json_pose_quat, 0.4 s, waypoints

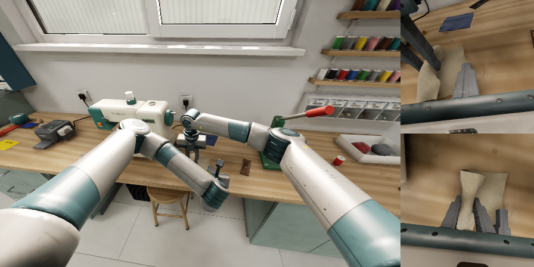R 619 106 31, 0 1 -100, 3 -100 -1, 29. L 598 13 18, 82 9 -56, 4 -99 -11, 0. Base. Camera 142 11 588, 79 9 -61, 11 -99 0
{"right": {"position": [0.619, 0.106, 0.031], "rotation": [0.005, -1.000, -0.015, 0.002], "gripper": 0.029}, "left": {"position": [0.598, 0.013, 0.018], "rotation": [0.056, -0.883, 0.008, -0.466], "gripper": 0.000}, "base": [0.000, 0.000, 0.000]}

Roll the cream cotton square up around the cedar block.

{"right": {"position": [0.619, 0.106, 0.030], "rotation": [0.001, -1.000, -0.015, 0.000], "gripper": 0.026}, "left": {"position": [0.583, 0.012, 0.015], "rotation": [0.054, -0.886, 0.010, -0.461]}}
